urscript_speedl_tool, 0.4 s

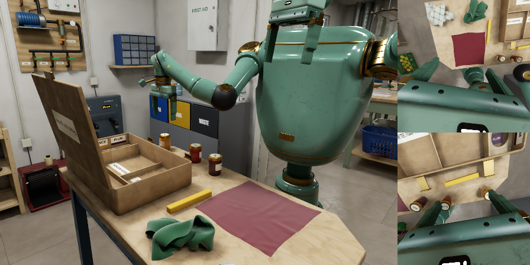R -139 241 1016, 0 100 0, -69 0 72, 110. L 193 6 588, -12 99 -6, -41 0 91, 110. Base. Camera 438, 0 30 95, 100 -1 0

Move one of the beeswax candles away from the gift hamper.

speedl(in_tool([0.000, 0.000, 0.000, 0.00, 0.00, 0.00]), a=5) # right
rq_move(0) # right
speedl(in_tool([0.000, 0.000, 0.000, 0.00, 0.00, 0.00]), a=5) # left
rq_move(0) # left
set_base([0.026, 0.054, -0.045])
